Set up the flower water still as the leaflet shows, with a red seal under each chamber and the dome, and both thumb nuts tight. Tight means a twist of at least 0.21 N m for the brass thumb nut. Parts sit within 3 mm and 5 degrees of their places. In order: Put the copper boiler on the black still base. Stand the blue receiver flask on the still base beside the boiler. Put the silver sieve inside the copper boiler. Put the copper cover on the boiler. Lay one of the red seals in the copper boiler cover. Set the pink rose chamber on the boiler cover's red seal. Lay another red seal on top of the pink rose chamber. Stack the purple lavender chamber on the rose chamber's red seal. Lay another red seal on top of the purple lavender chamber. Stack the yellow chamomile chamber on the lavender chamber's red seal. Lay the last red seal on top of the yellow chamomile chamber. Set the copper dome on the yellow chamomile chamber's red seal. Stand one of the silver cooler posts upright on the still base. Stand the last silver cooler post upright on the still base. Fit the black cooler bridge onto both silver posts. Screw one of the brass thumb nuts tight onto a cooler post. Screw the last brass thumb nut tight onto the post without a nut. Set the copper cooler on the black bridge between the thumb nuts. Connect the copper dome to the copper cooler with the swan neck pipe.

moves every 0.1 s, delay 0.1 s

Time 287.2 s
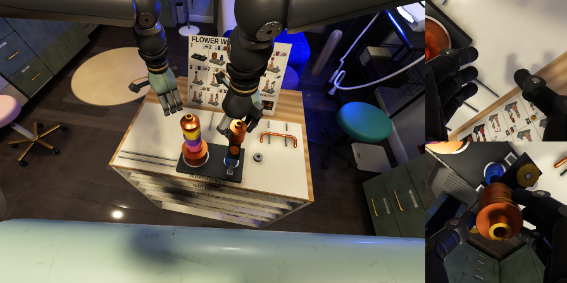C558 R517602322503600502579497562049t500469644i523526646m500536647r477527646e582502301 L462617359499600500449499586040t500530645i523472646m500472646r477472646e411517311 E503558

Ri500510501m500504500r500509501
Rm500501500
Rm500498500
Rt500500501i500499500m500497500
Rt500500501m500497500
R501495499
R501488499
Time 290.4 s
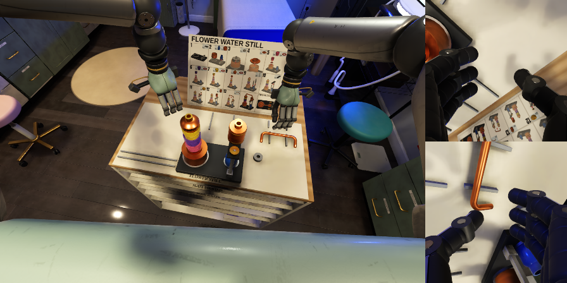C558 R564638356493593465514466407028t500477644i523522647m500522647r477522647e584539314 L462616358499600500449499586040t500530645i523472646m500472646r477472646e411517311 E503558

R515516507496518493500e469528508
R509511504497512495500e472526506
R505507501499506497500e479524502
R502503498500503499500e486520502
Re492511501
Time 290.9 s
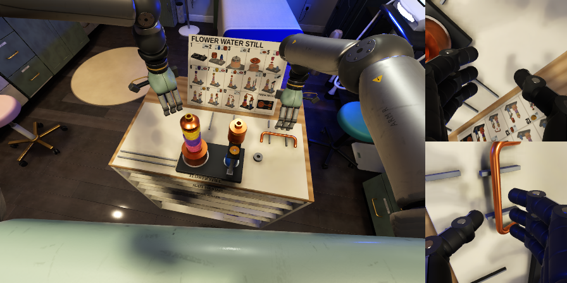C558 R572646360492591460483459410028t500477644i523522647m500522647r477522647e570553317 L462616358499600500449499586040t500530645i523472646m500472646r477472646e411517311 E503558

hold
hold
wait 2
R500499496
R500499495
R500499495
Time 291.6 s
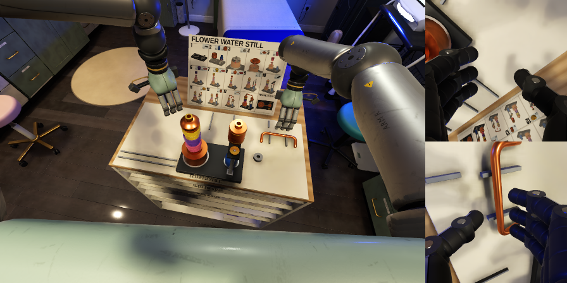C558 R572647360492591460483459410028t500477644i523522647m500522647r477522647e571554317 L462617358499600500449499586040t500530645i523472646m500472646r477472646e411517311 E503558

hold
hold
R499505493 L502495498500505500500t500501500i500499500m500499500r500499500
R498511490e510500499 L504489496500510500500t500505500i500495500m500495500r500496500
R498516488e512500498 L507481494500517500500t500508500i500492500m500492500r500492500
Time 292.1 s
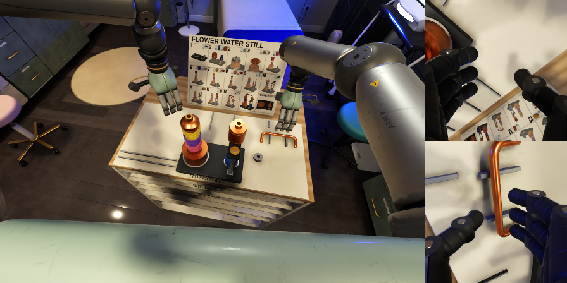C558 R572649359492591460483459410028t500477644i523522647m500522647r477522647e572554317 L462615358499600500453499588041t500530645i523472646m500472646r477471646e411516311 E503558

R499516487t500501501i500497500m500497500r500497500e511502498 L509476493500524500500t500511500i500489500m500489500r500490500
R498515489t500504501i500494500m500494500r500494500e506504499 L510474492500528500500t500512500i500488500m500488500r500488500
R499510492e502506500 L509475491500529500500t500513500i500488500m500488500r500488500
R499505495t500505500i500494500m500494500r500494500 L509475492500529500500t500513500i500488500m500488500r500488500
R499503497t500506500i500494500m500494500r500494500 L509474493499529500500t500513500i500488500m500488500r500488500
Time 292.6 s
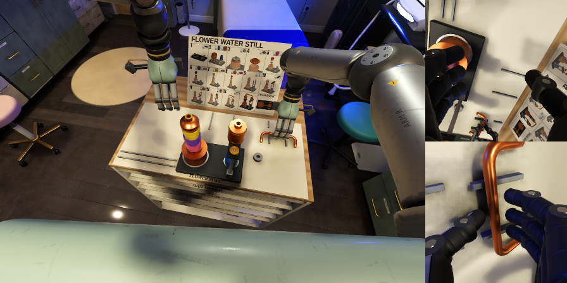C558 R571656355492591460483459410020t500479645i523517647m500517647r477517647e578553316 L467603355499600501499499600070t500544645i523457646m500456647r477457647e413508307 E503558

Rt500506500i500494500m500494500r500494500 L509475494499529500500t500513500i500488500m500488500r500488500e512481492
Rt500506500i500494500m500494500r500494500 L509475494500529500500t500514500i500488500m500488500r500488500e512481491
R500499497t500506500i500494500m500494500r500494500 L510475493500529500500t500513500i500488500m500488500r500488500e512483491
Rt500502499i500498499m500498499r500498499 L511475493500528500500t500513500i500489500m500488500r500488500e512485491
Rt500510495i500494497m500495497r500495497 L510475494500526500500t500513500i500488500m500488500r500488500e512485491
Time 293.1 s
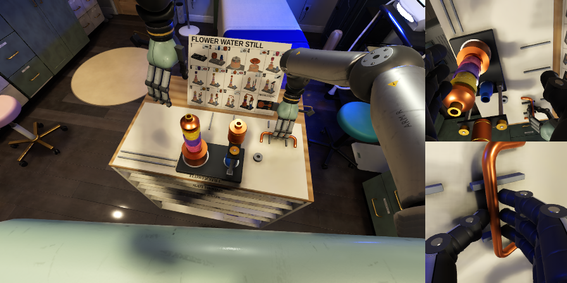C558 R571657355492591460483459410008t500485646i523511648m500511648r477511648e579554316 L473588352499600501556500583110t500564645i523437647m500437647r477437647e419495300 E503558

Rt500519490i500490495m500491495r500491495 L508478494500522500500t500512499i500489500m500490500r500493501
Rt500525487i500487494m500487494r500487494 L506484495499515500500i500494501r500493500
R500498498 L503490497499509500500i500497500m500497500
R500492498t500523488 L501495498
R498483498501500499500 L500498498500501499500
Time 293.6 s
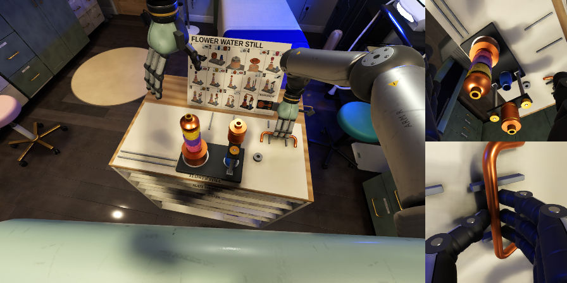C558 R571657355492591460483459410005t500487644i523510647m500510646r477510646e579554316 L476581350499600500575500566126t500575645i523426647m500426647r477426647e422491297 E503558

R491472496506500498500
R482462493511500498500
R473454493515499498500 L500499498
R465449493517499497500e527464483
R460448492518500497500e518464484
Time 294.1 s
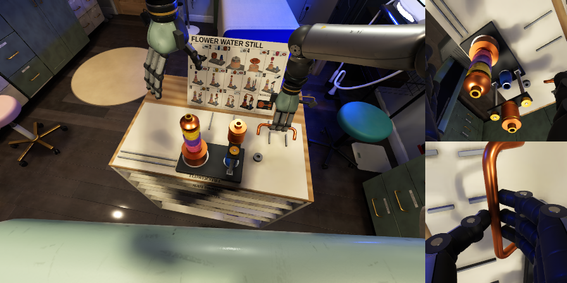C558 R562638354496597478482477404005t500487644i523510647m500510646r477510646e594539310 L476580350500600500576500565126t500576644i523426647m500426647r477426647e421491297 E503558

R459449491518500497500e506462487
R459450490519500497500e496460489
R457451488520500497500e491464491
R456452484520500496500e483463492
R456454481521500496500e472457492
